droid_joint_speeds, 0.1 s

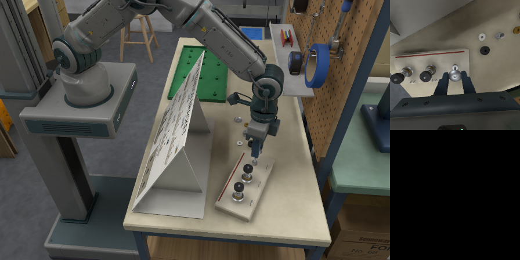R joints 29 47 14 85 -13 50 11, 615 -199 905, 0 0 -100, 36 93 0, 28. Torso joints 540. Base. Camera 504 -848 1546, -8 74 -66, 100 9 -1

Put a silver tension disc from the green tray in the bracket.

[-0.01, 0.05, -0.01, 0.00, -0.01, -0.06, 0.01, 0.92, 0.000, 0.000, 0.000, 0.00]
